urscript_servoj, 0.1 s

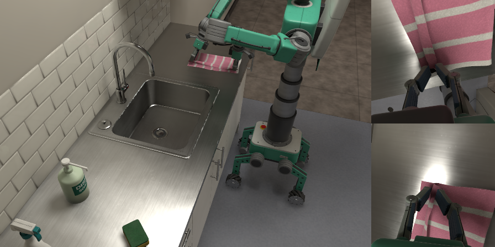R joints 112 -10 44 78 -72 -32 83, 579 84 30, 34 23 -91, 0 -97 -24, 13. L joints 108 20 60 131 -98 -58 111, 322 84 23, 7 -8 -99, 1 -100 8, 13. Torso joints 369. Base. Camera 54 1717 1124, 24 -69 -69, -95 -32 -1
servoj([1.9620, -0.1727, 0.7615, 1.3681, -1.2557, -0.5575, 1.4561]) # right
rq_move(226) # right
servoj([1.8844, 0.3526, 1.0462, 2.2885, -1.7171, -1.0202, 1.9290]) # left
rq_move(227) # left
set_torso([0.369])
set_base([0.000, 0.000, 0.0000])

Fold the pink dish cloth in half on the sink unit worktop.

servoj([1.9589, -0.1746, 0.7597, 1.3636, -1.2556, -0.5533, 1.4557]) # right
rq_move(219) # right
servoj([1.8837, 0.3504, 1.0438, 2.2880, -1.7192, -1.0212, 1.9309]) # left
rq_move(219) # left
set_base([0.000, 0.000, 0.0004])
